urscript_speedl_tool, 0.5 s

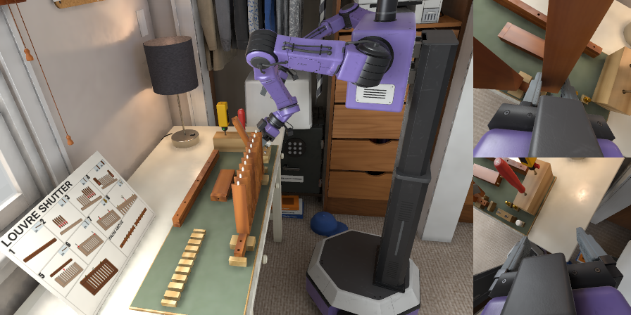R 108 544 1509, -50 81 -32, -43 10 90, 94. L 13 622 1136, -67 74 -6, -11 -1 99, 39. Base. Camera 746, -4 50 86, 100 9 0

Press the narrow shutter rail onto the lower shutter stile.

speedl(in_tool([0.000, 0.000, 0.000, 0.00, 0.00, 0.00]), a=5) # right
rq_move(0) # right
speedl(in_tool([-0.055, -0.065, -0.008, -0.36, 0.55, 0.28]), a=5) # left
rq_move(175) # left
set_base([0.000, 0.000, 0.000])
